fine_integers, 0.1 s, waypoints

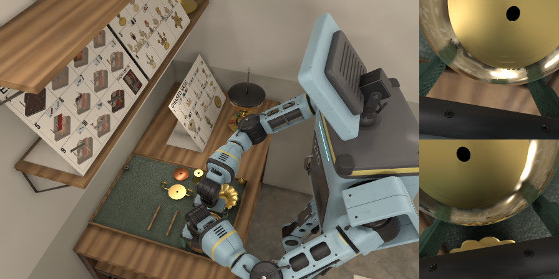R 455 11 35, -2 -7 -100, 96 -27 0, 110. L 492 153 35, 1 6 -100, -97 26 0, 110. Base. Camera 418 722 1274, 3 -67 -74, -100 -4 -1
45477,1122,3539,24672,18768,-908,11000,49208,15341,3494,-18890,24533,603,11000,0,0,0

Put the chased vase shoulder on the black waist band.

45705,2610,4262,25014,18865,-171,10959,48672,13607,3856,-18948,25134,-30,10945,-11,4,4
